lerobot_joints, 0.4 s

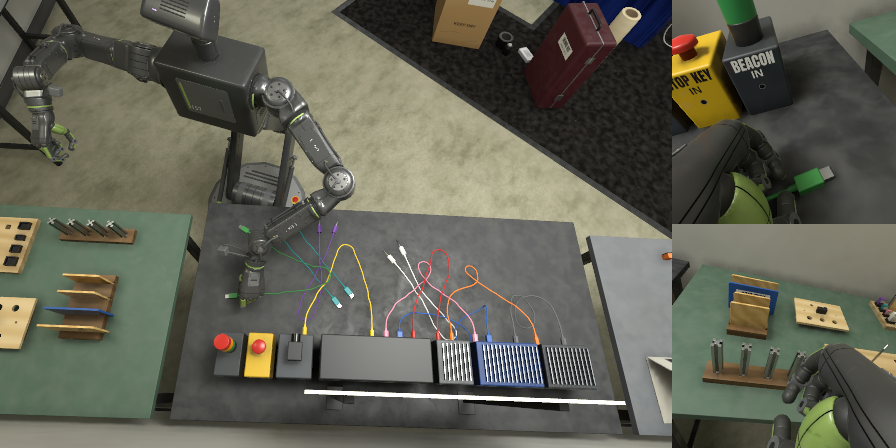R joints -46 74 67 129 91 -70 38, 361 -347 231, 4 38 -93, 100 -7 1, 4, tips 17 33 106, 18 61 108, 6 44 74, -10 40 66, -21 39 59. L joints 72 54 -95 96 38 -45 98, 576 246 13, 16 -35 -92, -91 -41 0, 4, tips 17 -33 106, 18 -61 108, 6 -43 74, -10 -40 66, -22 -39 59. Torso joints 407. Base. Camera 779 559 1258, -40 -6 -92, -28 96 6
{"right_j1.pos": -45.6, "right_j2.pos": 74.3, "right_j3.pos": 66.8, "right_j4.pos": 128.9, "right_j5.pos": 91.2, "right_j6.pos": -69.5, "right_j7.pos": 37.6, "right_grip.pos": 4, "right_thumb_x.pos": 17.2, "right_thumb_y.pos": 33.3, "right_thumb_z.pos": 106.4, "right_index_x.pos": 18.1, "right_index_y.pos": 60.9, "right_index_z.pos": 107.9, "right_middle_x.pos": 6.3, "right_middle_y.pos": 43.6, "right_middle_z.pos": 74.1, "right_ring_x.pos": -9.8, "right_ring_y.pos": 40.1, "right_ring_z.pos": 66.0, "right_little_x.pos": -21.5, "right_little_y.pos": 39.2, "right_little_z.pos": 59.4, "left_j1.pos": 72.1, "left_j2.pos": 54.2, "left_j3.pos": -94.7, "left_j4.pos": 96.0, "left_j5.pos": 37.8, "left_j6.pos": -44.9, "left_j7.pos": 97.8, "left_grip.pos": 4, "left_thumb_x.pos": 17.2, "left_thumb_y.pos": -32.8, "left_thumb_z.pos": 106.0, "left_index_x.pos": 17.9, "left_index_y.pos": -61.1, "left_index_z.pos": 108.0, "left_middle_x.pos": 6.3, "left_middle_y.pos": -43.0, "left_middle_z.pos": 73.8, "left_ring_x.pos": -9.9, "left_ring_y.pos": -40.2, "left_ring_z.pos": 66.2, "left_little_x.pos": -21.7, "left_little_y.pos": -39.0, "left_little_z.pos": 59.3, "t1.pos": 407.1, "forward.pos": 0.0, "left.pos": 0.0, "turn_left.pos": 0.0}

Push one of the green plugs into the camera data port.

{"right_j1.pos": -45.7, "right_j2.pos": 74.3, "right_j3.pos": 66.8, "right_j4.pos": 128.8, "right_j5.pos": 91.2, "right_j6.pos": -69.5, "right_j7.pos": 37.6, "right_grip.pos": 4, "right_thumb_x.pos": 17.2, "right_thumb_y.pos": 33.2, "right_thumb_z.pos": 106.4, "right_index_x.pos": 18.0, "right_index_y.pos": 61.0, "right_index_z.pos": 108.0, "right_middle_x.pos": 6.2, "right_middle_y.pos": 43.6, "right_middle_z.pos": 74.0, "right_ring_x.pos": -9.9, "right_ring_y.pos": 40.3, "right_ring_z.pos": 65.5, "right_little_x.pos": -21.3, "right_little_y.pos": 39.2, "right_little_z.pos": 59.5, "left_j1.pos": 69.9, "left_j2.pos": 52.5, "left_j3.pos": -94.6, "left_j4.pos": 93.4, "left_j5.pos": 36.0, "left_j6.pos": -43.0, "left_j7.pos": 98.2, "left_grip.pos": 4, "left_thumb_x.pos": 17.2, "left_thumb_y.pos": -32.9, "left_thumb_z.pos": 106.0, "left_index_x.pos": 17.7, "left_index_y.pos": -61.0, "left_index_z.pos": 108.1, "left_middle_x.pos": 6.3, "left_middle_y.pos": -43.1, "left_middle_z.pos": 73.8, "left_ring_x.pos": -9.9, "left_ring_y.pos": -40.2, "left_ring_z.pos": 66.0, "left_little_x.pos": -21.4, "left_little_y.pos": -39.1, "left_little_z.pos": 58.9, "t1.pos": 407.0, "forward.pos": 0.0, "left.pos": 0.2, "turn_left.pos": 0.0}
